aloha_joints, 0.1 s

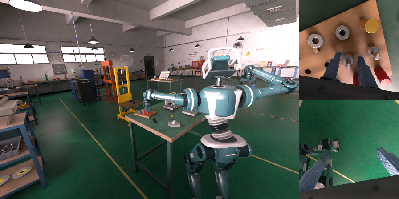R joints 40 102 -6 118 -64 115 -151, 269 -419 266, 0 0 -100, 0 -100 0, 110. L joints 106 67 -122 66 -77 77 -76, 475 547 36, 0 0 -100, -95 -31 0, 34. Torso joints 324. Base. Camera -877 536 568, 96 -2 -27, -4 -100 -6
[1.850, 1.173, -2.125, 1.160, -1.345, 1.345, -1.327, 0.30, 0.695, 1.777, -0.100, 2.055, -1.113, 2.009, -2.638, 1.00, 0.324, 0.000, 0.000, 0.000]

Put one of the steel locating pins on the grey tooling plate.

[1.852, 1.172, -2.126, 1.161, -1.348, 1.347, -1.321, 0.30, 0.695, 1.777, -0.100, 2.055, -1.113, 2.009, -2.638, 1.00, 0.324, 0.000, 0.000, 0.000]
